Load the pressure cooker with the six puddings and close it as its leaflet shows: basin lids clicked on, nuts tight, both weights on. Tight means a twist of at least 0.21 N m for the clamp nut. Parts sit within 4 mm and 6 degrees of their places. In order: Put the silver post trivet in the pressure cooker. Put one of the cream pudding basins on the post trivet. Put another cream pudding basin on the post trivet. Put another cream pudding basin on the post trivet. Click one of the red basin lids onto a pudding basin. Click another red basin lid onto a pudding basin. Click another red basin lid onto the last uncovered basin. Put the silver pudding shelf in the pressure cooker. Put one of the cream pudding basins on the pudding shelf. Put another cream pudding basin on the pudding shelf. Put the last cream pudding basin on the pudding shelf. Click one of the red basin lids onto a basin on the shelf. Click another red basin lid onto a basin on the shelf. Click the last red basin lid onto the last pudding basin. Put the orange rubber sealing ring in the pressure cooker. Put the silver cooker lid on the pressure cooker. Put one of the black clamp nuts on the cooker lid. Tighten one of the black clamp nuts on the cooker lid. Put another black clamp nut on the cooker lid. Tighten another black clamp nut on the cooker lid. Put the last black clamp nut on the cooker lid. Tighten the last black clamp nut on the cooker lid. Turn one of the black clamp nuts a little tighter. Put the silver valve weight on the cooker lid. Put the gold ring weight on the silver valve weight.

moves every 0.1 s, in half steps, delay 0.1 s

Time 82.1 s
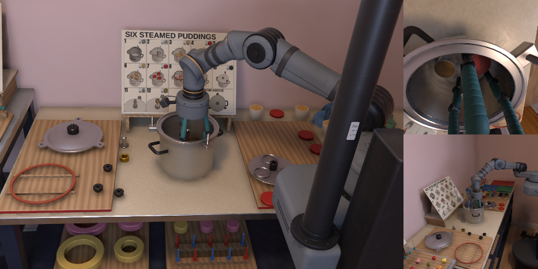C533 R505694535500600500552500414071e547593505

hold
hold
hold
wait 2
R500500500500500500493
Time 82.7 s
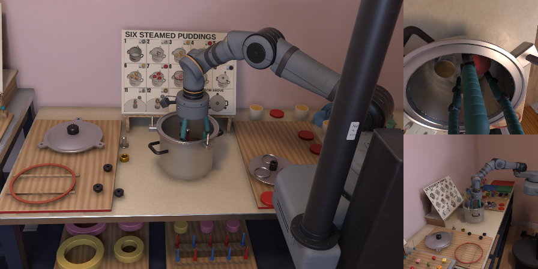C533 R505694535500600500552500414071e547593505

hold
hold
R500500500500500500504
hold
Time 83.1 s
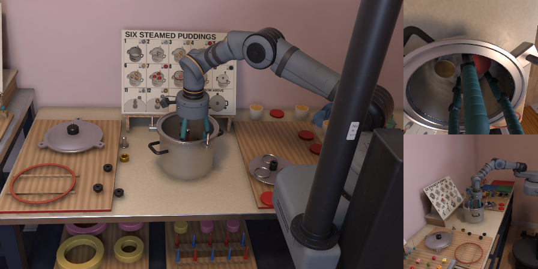C533 R505694535501600500552500414070e547593505

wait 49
R500502500
hold
R500502500
R500504500
R500506500
hold
hold
R502508501
hold
R500510500
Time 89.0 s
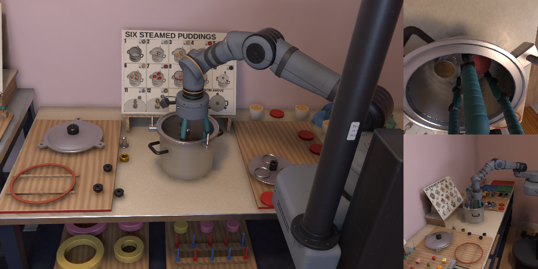C533 R505694535501600500552499414070e547593505

hold
hold
R500512500
hold
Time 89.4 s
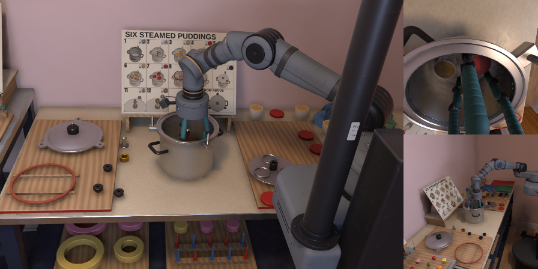C533 R505694535501600500552499415070e546593505

R503512499
R503514499
hold
hold
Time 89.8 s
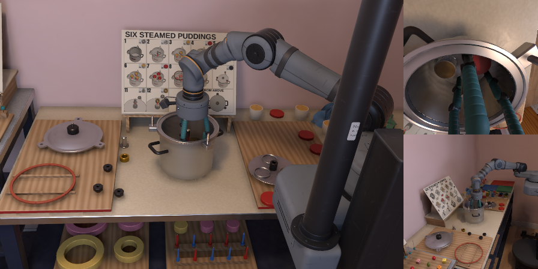C533 R505694535501600500552499415070e546593505

hold
hold
R500514500
hold
